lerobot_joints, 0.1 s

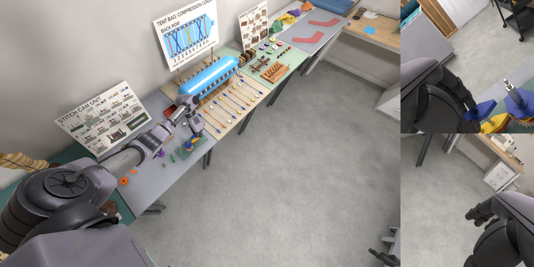R joints -8 58 125 41 -69 32, 455 -425 329, 0 0 -100, 100 0 0, 96, tips 15 -12 123, 26 105 124, 5 106 125, -16 106 122, -40 102 103. L joints 29 22 56 56 -99 -104, 484 365 108, -2 -2 -100, 7 100 -2, 13, tips 15 -32 124, 22 -60 125, 5 -60 124, -12 -43 55, -28 -40 51. Torso joints 802. Base. Head 45 62. Camera 205 45 916, 33 33 -88, 71 -71 0
{"right_j1.pos": -7.7, "right_j2.pos": 58.5, "right_j3.pos": 125.0, "right_j4.pos": 40.5, "right_j5.pos": -68.7, "right_j6.pos": 31.6, "right_grip.pos": 100, "right_thumb_x.pos": 15.0, "right_thumb_y.pos": -12.0, "right_thumb_z.pos": 123.1, "right_index_x.pos": 25.9, "right_index_y.pos": 105.4, "right_index_z.pos": 124.4, "right_middle_x.pos": 5.0, "right_middle_y.pos": 106.2, "right_middle_z.pos": 125.3, "right_ring_x.pos": -16.1, "right_ring_y.pos": 106.2, "right_ring_z.pos": 121.7, "right_little_x.pos": -39.7, "right_little_y.pos": 102.0, "right_little_z.pos": 103.2, "left_j1.pos": 29.3, "left_j2.pos": 21.7, "left_j3.pos": 56.2, "left_j4.pos": 55.6, "left_j5.pos": -98.6, "left_j6.pos": -103.7, "left_grip.pos": 14, "left_thumb_x.pos": 15.0, "left_thumb_y.pos": -31.8, "left_thumb_z.pos": 124.4, "left_index_x.pos": 21.6, "left_index_y.pos": -60.3, "left_index_z.pos": 125.0, "left_middle_x.pos": 5.0, "left_middle_y.pos": -59.9, "left_middle_z.pos": 124.2, "left_ring_x.pos": -11.8, "left_ring_y.pos": -42.8, "left_ring_z.pos": 55.4, "left_little_x.pos": -27.7, "left_little_y.pos": -40.1, "left_little_z.pos": 51.0, "t1.pos": 801.6, "forward.pos": 0.0, "left.pos": 0.0, "turn_left.pos": 0.0, "pan.pos": 45.0, "tilt.pos": 62.1}

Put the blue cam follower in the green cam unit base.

{"right_j1.pos": -7.7, "right_j2.pos": 58.5, "right_j3.pos": 125.0, "right_j4.pos": 40.6, "right_j5.pos": -68.7, "right_j6.pos": 31.6, "right_grip.pos": 100, "right_thumb_x.pos": 15.0, "right_thumb_y.pos": -11.9, "right_thumb_z.pos": 123.1, "right_index_x.pos": 25.9, "right_index_y.pos": 105.4, "right_index_z.pos": 124.4, "right_middle_x.pos": 5.0, "right_middle_y.pos": 106.2, "right_middle_z.pos": 125.3, "right_ring_x.pos": -16.1, "right_ring_y.pos": 106.2, "right_ring_z.pos": 121.8, "right_little_x.pos": -39.7, "right_little_y.pos": 102.0, "right_little_z.pos": 103.2, "left_j1.pos": 29.9, "left_j2.pos": 21.3, "left_j3.pos": 54.0, "left_j4.pos": 54.9, "left_j5.pos": -97.6, "left_j6.pos": -105.0, "left_grip.pos": 0, "left_thumb_x.pos": 15.8, "left_thumb_y.pos": -42.9, "left_thumb_z.pos": 121.4, "left_index_x.pos": 20.7, "left_index_y.pos": -54.0, "left_index_z.pos": 123.1, "left_middle_x.pos": 5.0, "left_middle_y.pos": -54.6, "left_middle_z.pos": 121.8, "left_ring_x.pos": -11.6, "left_ring_y.pos": -42.0, "left_ring_z.pos": 55.9, "left_little_x.pos": -27.5, "left_little_y.pos": -40.2, "left_little_z.pos": 50.9, "t1.pos": 801.6, "forward.pos": 0.2, "left.pos": 0.0, "turn_left.pos": 0.0, "pan.pos": 45.2, "tilt.pos": 61.9}
